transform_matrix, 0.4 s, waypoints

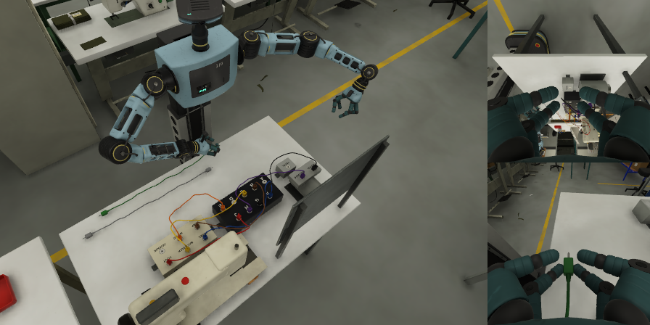R 186 -32 80, -1 84 -54, 100 4 4, 20, tips 19 -19 109, 19 18 108, -19 13 129, -19 -14 130. L 479 487 254, 0 -50 -87, 100 -1 1, 24, tips 19 20 109, 19 -20 109, -19 -21 131, -19 21 131. Base. Camera 954 -541 1306, -41 38 -83, 61 79 6
right matrix: -0.055 0.998 -0.007 0.186 0.534 0.036 0.845 -0.032 0.843 0.043 -0.535 0.080; gripper: 0.020; thumb: 0.019 -0.019 0.109; index: 0.019 0.018 0.108; middle: -0.019 0.013 0.129; ring: -0.019 -0.014 0.130
left matrix: 0.012 1.000 0.002 0.479 0.866 -0.010 -0.501 0.487 -0.500 0.008 -0.866 0.254; gripper: 0.024; thumb: 0.019 0.020 0.109; index: 0.019 -0.020 0.109; middle: -0.019 -0.021 0.131; ring: -0.019 0.021 0.131
base: 0.000 0.000 0.000

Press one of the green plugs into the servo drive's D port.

right matrix: -0.261 0.965 -0.036 0.253 0.630 0.198 0.751 -0.055 0.731 0.174 -0.660 0.118; gripper: 0.021; index: 0.019 0.018 0.109; middle: -0.019 -0.002 0.122; ring: -0.019 0.002 0.123
left matrix: 0.012 1.000 0.001 0.480 0.866 -0.010 -0.499 0.487 -0.499 0.007 -0.866 0.254; gripper: 0.023; middle: -0.019 -0.021 0.130; ring: -0.019 0.022 0.130
